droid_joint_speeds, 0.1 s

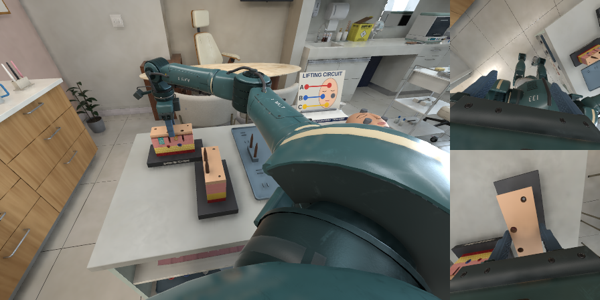R joints 88 44 -86 56 -93 92 -37, 585 -386 1010, 0 0 -100, 75 -66 0, 56. L joints 153 33 -93 94 -31 115 -107, 257 131 1387, 0 0 -100, 0 -100 0, 110. Torso joints 438. Base. Head -52 40. Camera 82 -67 1376, 47 -60 -64, -79 -62 0

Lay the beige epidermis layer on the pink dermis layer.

[-0.03, -0.01, 0.00, -0.01, 0.00, -0.03, -0.01, 0.62, 0.00, 0.00, 0.00, 0.00, 0.00, 0.00, 0.00, 0.00, 0.000, 0.000, 0.000, 0.00, 0.00, 0.00]
